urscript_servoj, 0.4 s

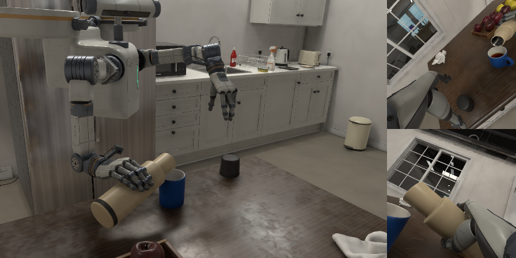R joints -43 108 -45 97 128 88 13, 336 -568 108, 77 -28 -57, 47 -36 81, 54, tips 16 12 124, 21 83 125, 4 81 125, -12 83 122, -28 87 109. L joints 99 -6 -86 62 -95 62 -160, 486 -189 231, 0 0 -100, -62 79 0, 96, tips 15 13 123, 24 -106 124, 7 -107 125, -10 -40 66, -22 -39 60. Torso joints 649. Camera 585 -1290 539, -16 93 -32, 98 18 4
servoj([-0.7591, 1.8811, -0.7778, 1.6971, 2.2418, 1.5370, 0.2189]) # right
rq_move(110) # right
set_thumb([0.016, 0.012, 0.124]) # right
set_index([0.021, 0.083, 0.125]) # right
set_middle([0.004, 0.081, 0.125]) # right
set_ring([-0.012, 0.083, 0.122]) # right
set_little([-0.028, 0.087, 0.109]) # right
servoj([1.7300, -0.1046, -1.4998, 1.0886, -1.6561, 1.0763, -2.8000]) # left
rq_move(0) # left
set_thumb([0.015, 0.013, 0.123]) # left
set_index([0.024, -0.106, 0.124]) # left
set_middle([0.007, -0.107, 0.125]) # left
set_ring([-0.010, -0.040, 0.066]) # left
set_little([-0.022, -0.039, 0.060]) # left
set_torso([0.649])

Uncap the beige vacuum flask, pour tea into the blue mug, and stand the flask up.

servoj([-0.7552, 1.8652, -0.7707, 1.6904, 2.2325, 1.5269, 0.2444]) # right
rq_move(151) # right
set_thumb([0.016, 0.059, 0.110]) # right
set_index([0.021, 0.061, 0.123]) # right
set_middle([0.005, 0.070, 0.122]) # right
set_ring([-0.012, 0.076, 0.121]) # right
set_little([-0.028, 0.085, 0.109]) # right
servoj([1.7303, -0.1025, -1.4999, 1.0925, -1.6568, 1.0760, -2.7980]) # left
set_ring([-0.010, -0.041, 0.066]) # left
set_little([-0.021, -0.039, 0.059]) # left
